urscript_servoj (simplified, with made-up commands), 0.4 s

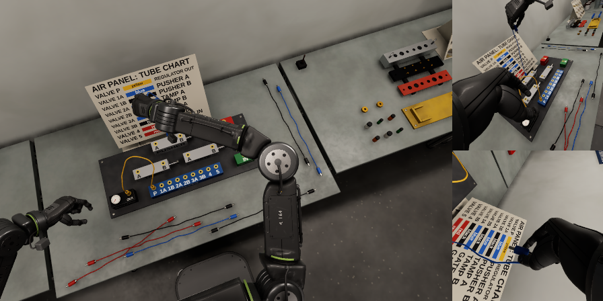R joints 112 24 -107 79 79 -38 -18, 692 -45 420, 66 -24 -71, 34 94 0, 4, tips 12 27 104, 13 50 105, 6 38 55, -8 35 49, -18 34 44. L joints 75 76 -58 117 112 -67 13, 433 219 379, -24 -35 -91, -82 57 0, 14, tips 12 -21 105, 13 -58 105, 5 -37 62, -8 -34 55, -18 -33 50. Torso joints 848. Base. Camera 186 -123 1220, 33 -11 -94, -34 -94 -1
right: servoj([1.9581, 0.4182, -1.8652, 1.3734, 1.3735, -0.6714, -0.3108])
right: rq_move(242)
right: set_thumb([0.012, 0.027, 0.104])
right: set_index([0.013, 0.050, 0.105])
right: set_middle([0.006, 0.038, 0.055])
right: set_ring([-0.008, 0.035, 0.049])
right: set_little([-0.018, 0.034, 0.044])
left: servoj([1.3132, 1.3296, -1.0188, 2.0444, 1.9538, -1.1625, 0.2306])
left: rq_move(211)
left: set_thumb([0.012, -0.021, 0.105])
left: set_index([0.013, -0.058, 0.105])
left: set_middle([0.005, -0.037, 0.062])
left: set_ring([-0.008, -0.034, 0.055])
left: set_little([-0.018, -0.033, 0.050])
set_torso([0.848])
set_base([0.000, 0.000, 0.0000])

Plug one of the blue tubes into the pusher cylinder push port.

right: servoj([1.9582, 0.4186, -1.8655, 1.3739, 1.3730, -0.6704, -0.3101])
right: rq_move(255)
right: set_thumb([0.012, 0.034, 0.102])
right: set_index([0.014, 0.042, 0.104])
left: set_thumb([0.012, -0.020, 0.105])
left: set_index([0.012, -0.058, 0.105])
left: set_ring([-0.008, -0.034, 0.056])
